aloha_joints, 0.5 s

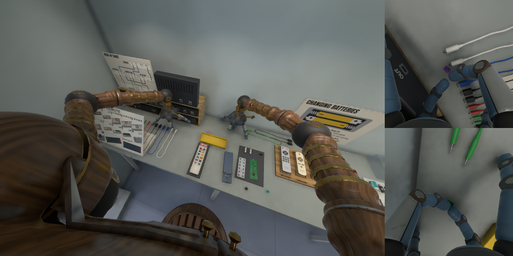R joints 12 75 -105 51 87 -68 -109, 828 -63 11, 1 0 -100, -88 48 0, 1, tips 0 -10 162, 127 0 171, 0 10 162, -127 0 171. L joints 60 79 -111 91 78 -70 60, 674 416 40, -1 0 -100, -91 -42 1, 7, tips 0 13 163, 146 0 157, 0 -13 163, -144 0 159. Torso joints 400. Base. Head 20 52. Camera 110 29 838, 58 21 -79, 34 -94 0
[1.046, 1.385, -1.940, 1.581, 1.368, -1.213, 1.040, 0.03, 0.000, 0.013, 0.163, 0.146, 0.000, 0.157, 0.000, -0.013, 0.163, -0.144, 0.000, 0.159, 0.209, 1.302, -1.833, 0.894, 1.511, -1.192, -1.907, 0.01, 0.000, -0.010, 0.162, 0.127, 0.000, 0.171, 0.000, 0.010, 0.162, -0.127, 0.000, 0.171, 0.400, 0.000, 0.000, 0.000, 0.349, 0.900]

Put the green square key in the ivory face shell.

[1.046, 1.385, -1.940, 1.581, 1.368, -1.213, 1.040, 0.03, 0.000, 0.013, 0.163, 0.146, 0.000, 0.157, 0.000, -0.013, 0.163, -0.146, 0.000, 0.158, 0.224, 1.319, -1.825, 0.929, 1.508, -1.210, -1.890, 0.00, 0.000, -0.008, 0.160, 0.122, 0.000, 0.174, 0.000, 0.006, 0.159, -0.122, 0.000, 0.174, 0.400, 0.000, 0.000, 0.000, 0.347, 0.900]
